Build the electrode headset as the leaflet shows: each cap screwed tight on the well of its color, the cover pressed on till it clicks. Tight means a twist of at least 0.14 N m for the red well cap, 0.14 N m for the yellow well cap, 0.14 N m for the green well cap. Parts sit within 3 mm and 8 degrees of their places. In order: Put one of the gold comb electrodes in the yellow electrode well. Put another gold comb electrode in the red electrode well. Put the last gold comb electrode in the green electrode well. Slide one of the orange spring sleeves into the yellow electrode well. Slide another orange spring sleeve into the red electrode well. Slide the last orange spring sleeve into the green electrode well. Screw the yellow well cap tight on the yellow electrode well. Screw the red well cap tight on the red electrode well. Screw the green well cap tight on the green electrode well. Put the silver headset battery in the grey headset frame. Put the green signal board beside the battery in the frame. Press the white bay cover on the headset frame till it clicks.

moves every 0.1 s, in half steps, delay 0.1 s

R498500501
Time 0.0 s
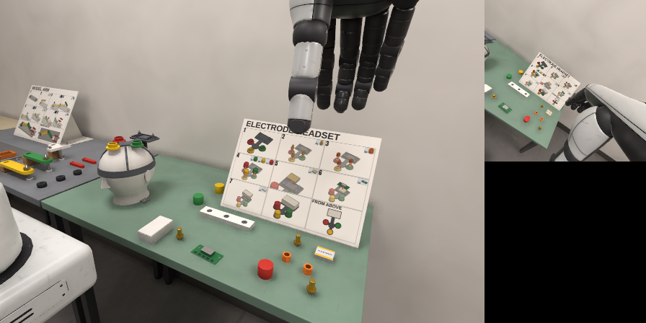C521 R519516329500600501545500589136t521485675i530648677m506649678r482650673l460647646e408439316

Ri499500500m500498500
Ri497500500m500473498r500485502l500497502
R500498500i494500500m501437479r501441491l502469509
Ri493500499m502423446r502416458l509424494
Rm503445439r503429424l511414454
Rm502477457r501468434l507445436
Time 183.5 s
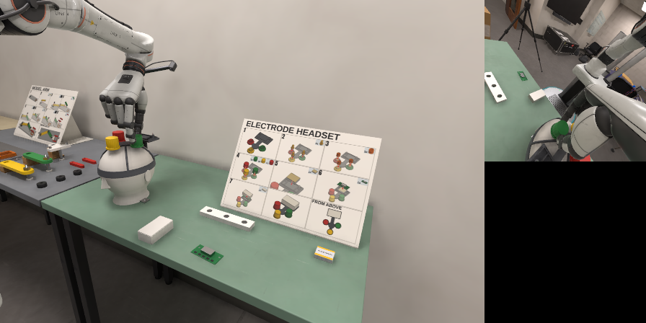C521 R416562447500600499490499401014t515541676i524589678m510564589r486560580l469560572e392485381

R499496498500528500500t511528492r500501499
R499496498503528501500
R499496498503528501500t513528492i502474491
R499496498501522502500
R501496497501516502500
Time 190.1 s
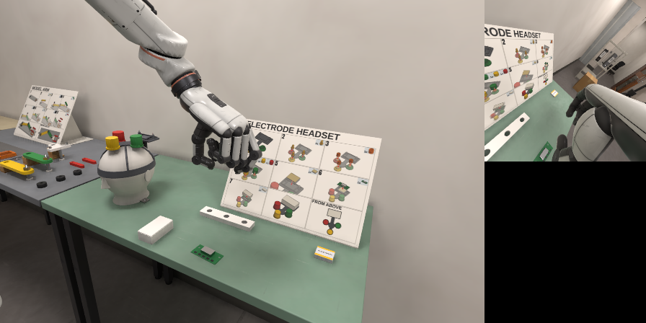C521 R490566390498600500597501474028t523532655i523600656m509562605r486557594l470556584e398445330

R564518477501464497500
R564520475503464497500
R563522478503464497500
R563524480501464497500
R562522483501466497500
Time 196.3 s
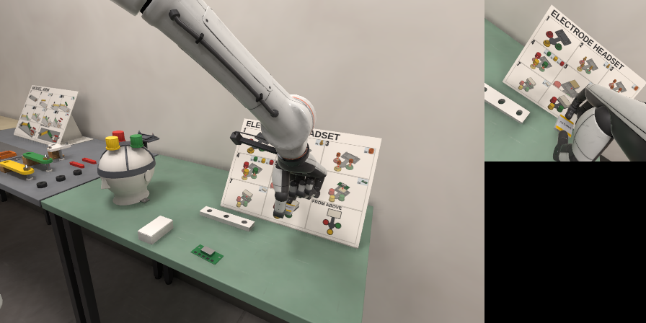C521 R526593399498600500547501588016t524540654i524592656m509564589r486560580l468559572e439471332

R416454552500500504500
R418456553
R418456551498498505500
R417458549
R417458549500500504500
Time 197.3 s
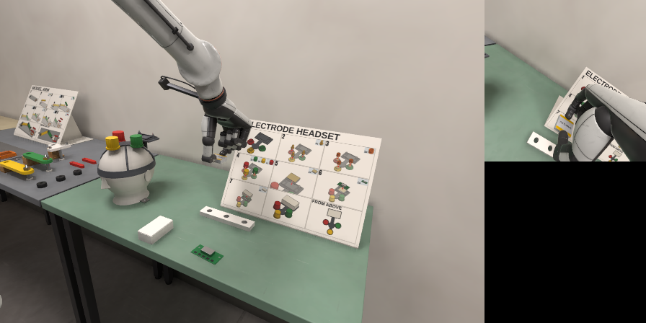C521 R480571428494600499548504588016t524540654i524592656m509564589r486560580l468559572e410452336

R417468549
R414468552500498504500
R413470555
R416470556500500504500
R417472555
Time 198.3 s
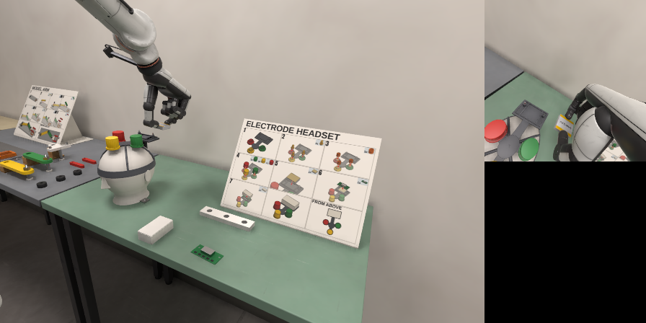C521 R435558456489599498548508588016t524540654i524592656m509564589r486560580l468559572e392448341

R420512547
R433530537
R461540520501498502500
R487536506
R499522498
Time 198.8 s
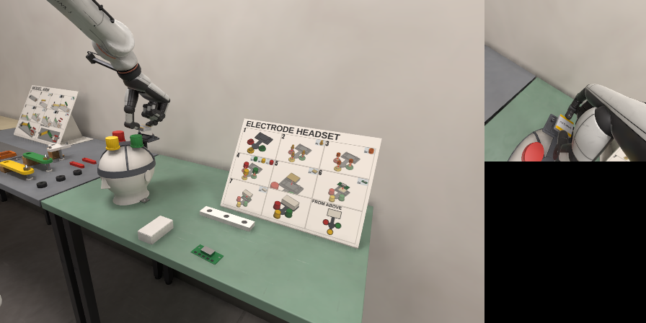C521 R415564469488599497547509588016t524540654i524592656m509564589r486560580l468559572e388451349

hold
hold
hold
hold
R503498497
R505500496
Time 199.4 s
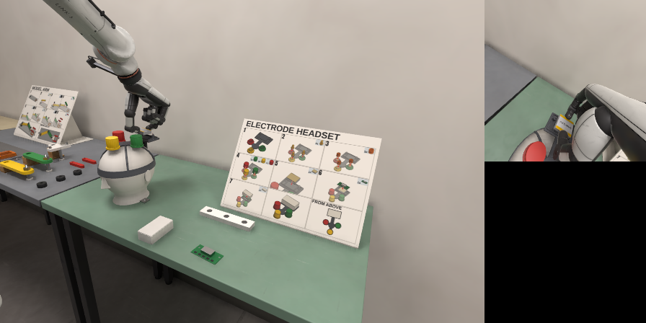C521 R415566469487599498547508588016t524540654i524592656m509564589r486560580l468559572e388452350

R503498497500502500500
hold
R499498498500500500500
hold
R500500496501498502500
R500504496502498504500
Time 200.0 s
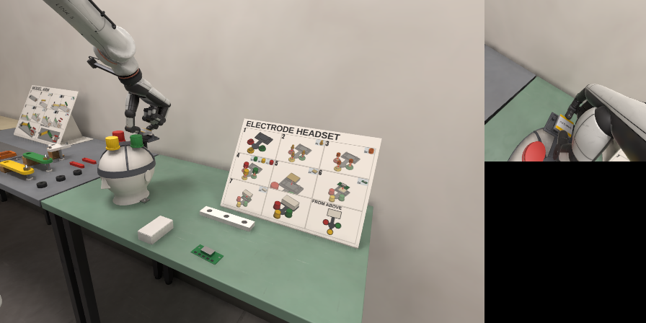C521 R416566468487599498547508588016t524540654i524592656m509564589r486560580l468559572e388452350

R502506495503498503500
R503504497
R504502498t501508498r499501499l501500500
R506500499
R508500499
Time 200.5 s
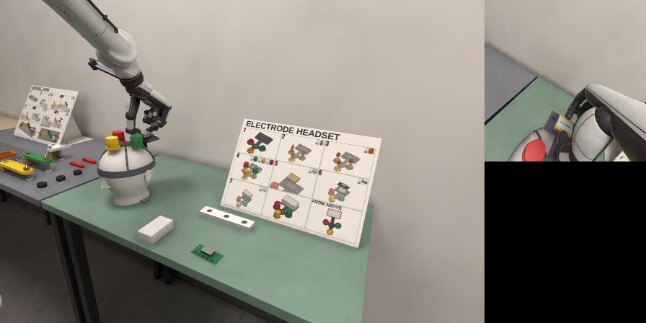C521 R416568468485599499546508589016t524540654i524592656m509564589r486560579l468559572e389452350

R508498499
R504500498501500497500
R501500497502500490500
R498500496502500486500
R498500496503500488500
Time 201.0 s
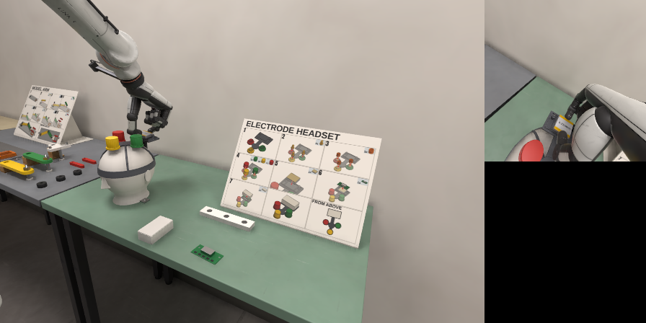C521 R417568468488599499546506589016t525540655i525590656m509564589r485561579l469559572e389452350

R498500496502500490500
R498502496
R499502498501500497500
R501502497
hold
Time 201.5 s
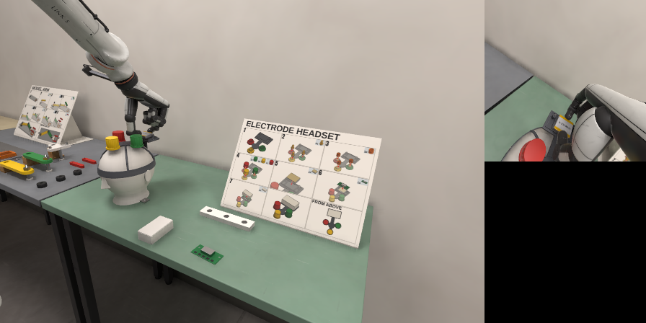C521 R417568468496600501546501589016t525540655i525591656m509564589r485561579l469559572e387452349

hold
Rt500504499i500496499
R499500498t500499500i500499500l500500501
Ri500501500l500500501
Rt500498500i500502500l501500500
Rt500498500i500503500l501500500
Rt500497500i500503500
Rt499495500i499505500m500498506r500498505l501497503
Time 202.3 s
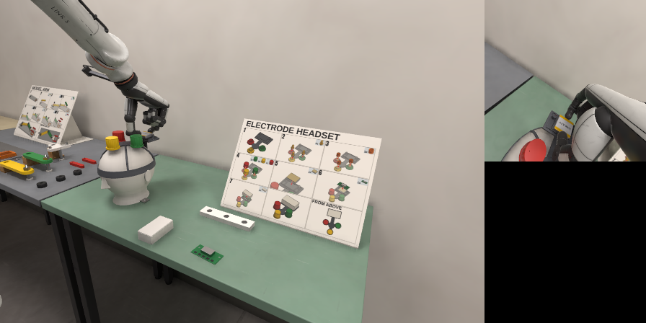C521 R417569468496600501546501589019t525538655i525593656m509564589r485561579l468559572e387452349

Rt499497500i499505500m500499508l501498504
Rm500500508r500498510l501498508
R501498497m500500508r500498507l501499505
R500498496m500499507r500500505
R498498495m500499506r500500503l501500502
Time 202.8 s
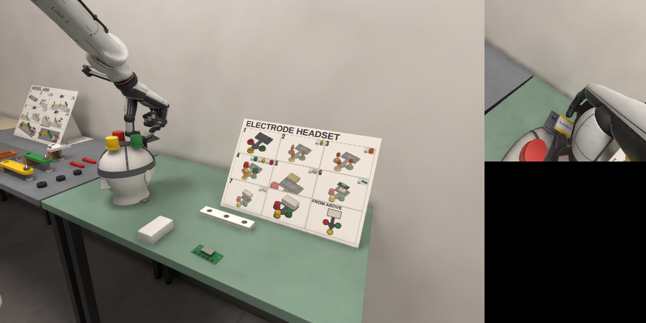C521 R417569468496600501546501589026t524534655i524599656m509563599r485558589l469556579e387452349

R498498495r500500503l500500502
R498500495l500500502
R499500494r500499502l500500503
R499498494
R499498494
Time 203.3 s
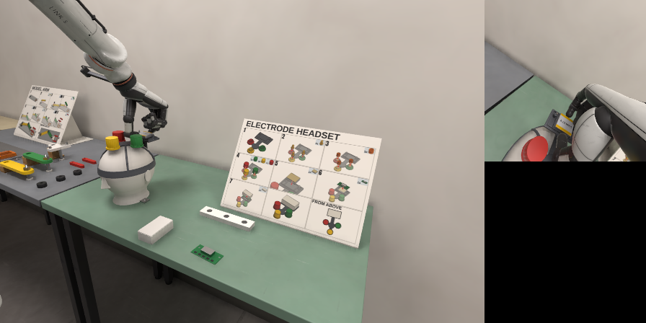C521 R416569468496600501546501589025t524534655i524599656m509562605r485557593l469556583e387451349

Rl501499501
R502498499
R503498501
R503498501
hold
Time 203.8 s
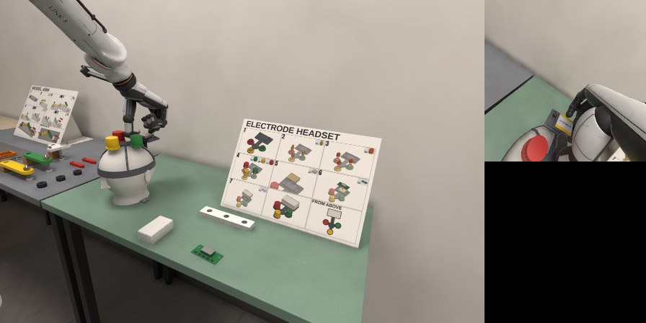C521 R417569467496600501546501589025t524534655i524599656m509562605r486557593l470555585e387451349

hold
hold
R505474496t500506500i500495500
R513450485
R535442456500502500500
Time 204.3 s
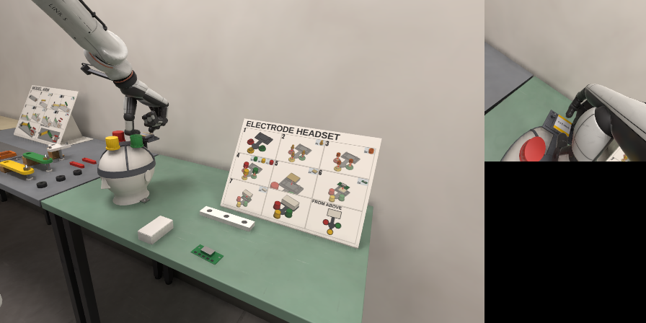C521 R417565467496600501546501589021t524537655i524596656m509562605r486557593l470555585e387451348

R555454427499502498500t500502500i500496500
R564466414t500501500
R566480413500502500500t500501500i500497500
R564488414t500499500i500500501
R562490410497502499500t500501499i500497499l500500499
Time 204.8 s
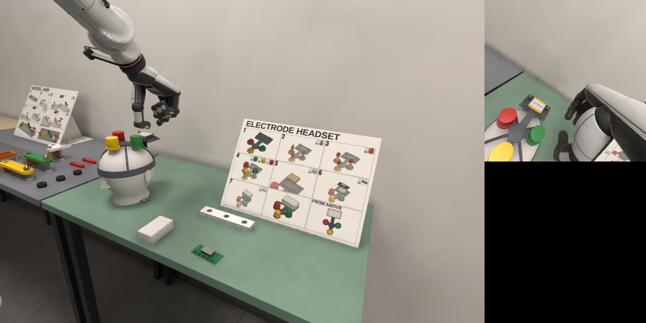C521 R433556447497600502548499588015t524541655i524591656m509562605r486557593l470555585e387444332

R562494408t500501500i500499500l500501500
R560502409497502499500t500502500i500497499
R562512410t501505499i501495499m500500497r500501497l500501497
R561518413497502499500t500501500i500501500m500500501r500500501l500499500
R561524413499504498500i500502500r500500501l500499501
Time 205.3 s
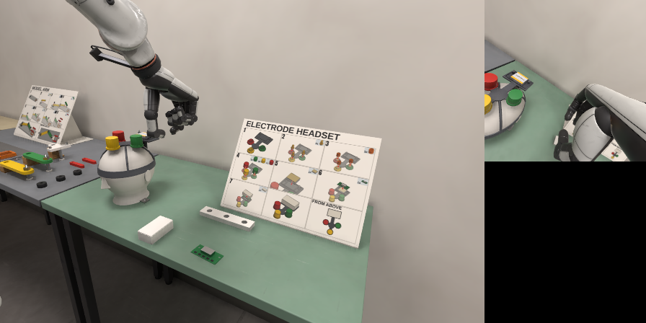C521 R450557423498600502549499587010t524544654i525588656m509562603r486557592l470556583e386441319

R559530412
R561540411497502499500
R561546413497502497500
R559554418498502496500
R554564425
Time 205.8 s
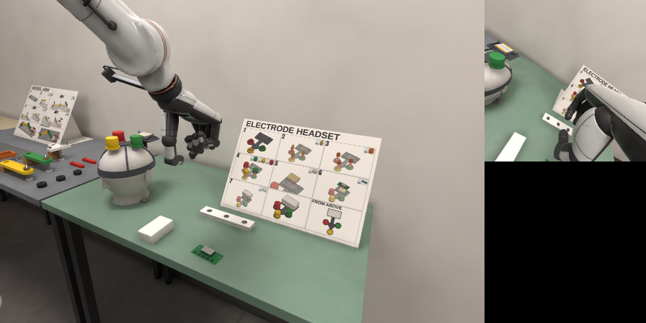C521 R466566400499600502551499586012t524542654i525591656m509562606r486557594l469555585e389440316

R547576435498502496500
R541584444
R534592454499502498500
R527594463499504498500
R518594476
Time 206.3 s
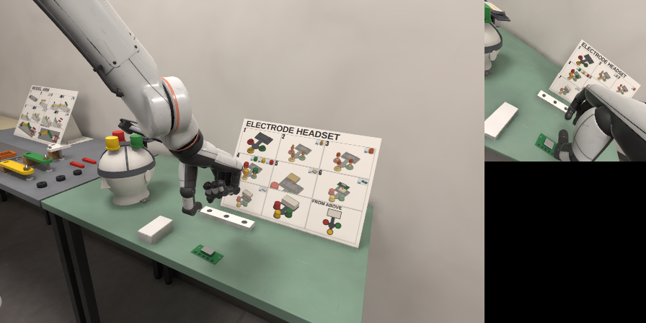C521 R478589385499600503553498585013t524542654i525591656m509562606r486557594l469555585e405445321

R508594488
R503578492498500496500
R500556496
R500526500500500496500
R498508501
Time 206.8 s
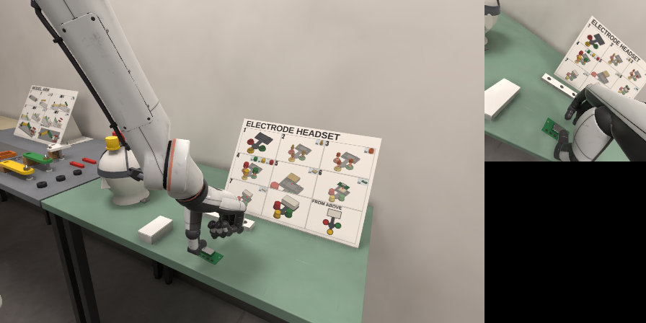C521 R481610381500600502554499584013t524542654i525591656m509562606r486557594l469555585e422455327

hold
hold
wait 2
R498498501
R496498502
hold
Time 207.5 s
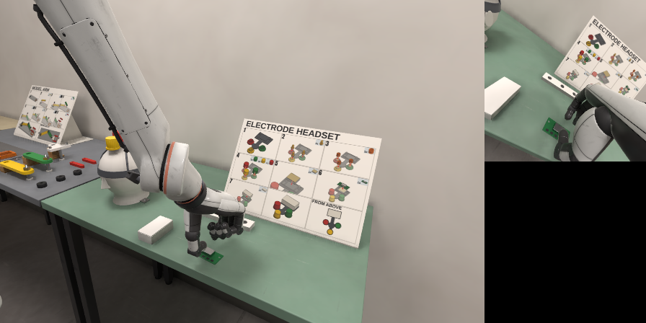C521 R481610382501600502554498584013t524542654i525591656m509562606r486557594l469555585e422456328

hold
hold
R498510496
R496522495
R497526497
